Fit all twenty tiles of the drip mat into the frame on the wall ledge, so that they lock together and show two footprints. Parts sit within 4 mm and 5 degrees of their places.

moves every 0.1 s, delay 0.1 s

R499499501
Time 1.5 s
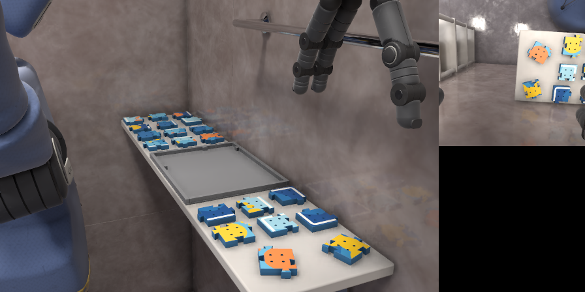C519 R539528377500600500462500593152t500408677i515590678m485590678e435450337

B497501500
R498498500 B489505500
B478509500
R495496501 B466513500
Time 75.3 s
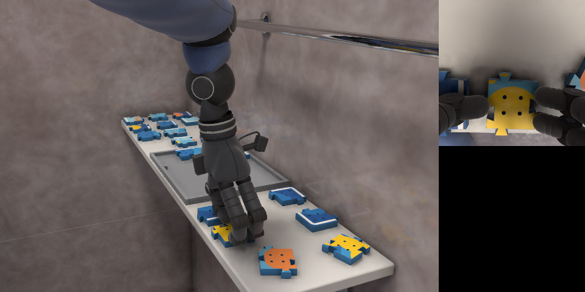C519 R506597415515599500537494407045t500465659i515532660m485534661e451474322

Ri500498499m500495498
R499499501t500504498
Rt500506498i500496499m500492498
R499498500t500507498m500491497
R499497500
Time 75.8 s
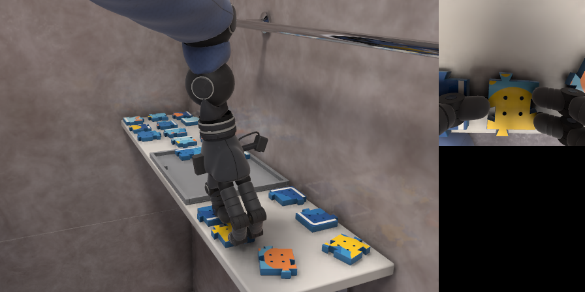C519 R506597415516599500537494407043t500466658i515529659m485535660e451474323

R499495500t500508498i500497500m500490497
R499493501
R499491501t500509497i500497499m500488496
R499490501
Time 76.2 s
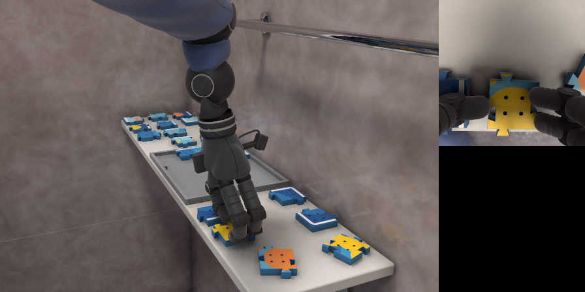C519 R506596415516599500537494407041t500467659i515526658m485535661e451474323

R499489501t500510496i500498499m500486495
R499489501
hold
hold
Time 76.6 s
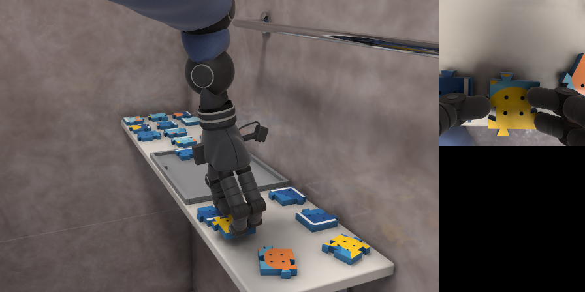C519 R506592415516599500537494407040t500467659i515524657m485535661e450473322

hold
hold
R498492503
R497487508
R496489522e511490517
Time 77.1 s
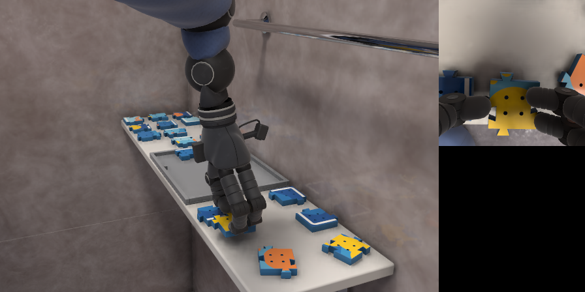C519 R506591415516599500537494407040t500467659i515523657m485535661e450473322

R495496537e520487530
R496499549
R495499555
R494497557500499500500
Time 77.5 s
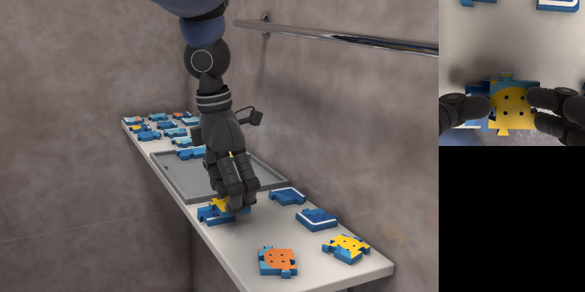C519 R504589429516599500537494407040t500467659i515523657m485535661e458467334

R494496559e526491553
R493497560500500500500e524490555
R493498561
R493499561
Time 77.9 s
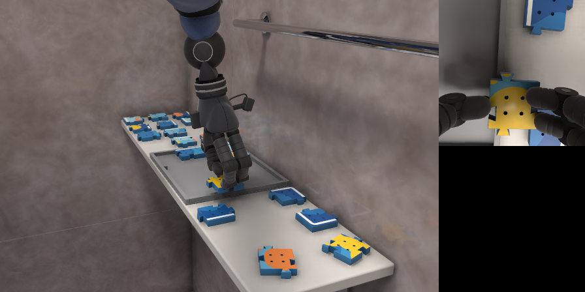C519 R502588454515599499537493407040t500467659i515523657m485535661e469463357

R494499560500499500500
R494498558e514498556
R493498556e511498554
R494496557e509501553
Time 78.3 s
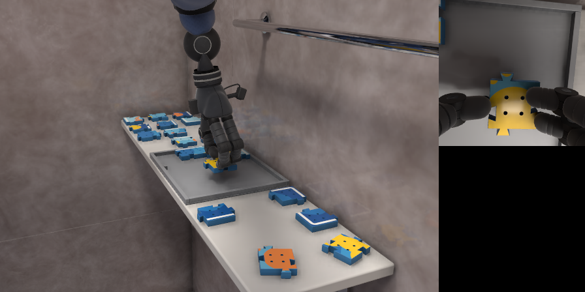C519 R500589479515599498538493408039t500467659i515523657m485535661e477461382

R494498555e507503552
R494500547500500500500
R494501537
R495504520
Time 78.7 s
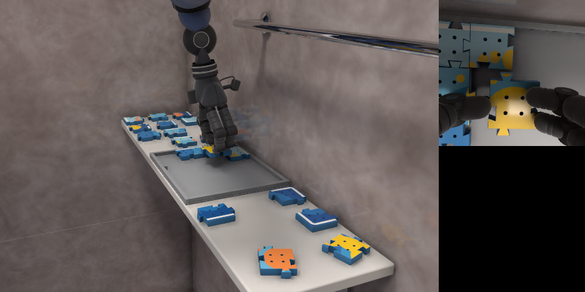C519 R498589502515599498538492408039t500467659i515523657m485535661e480461405

R497508507
R499507500
R499502500
hold
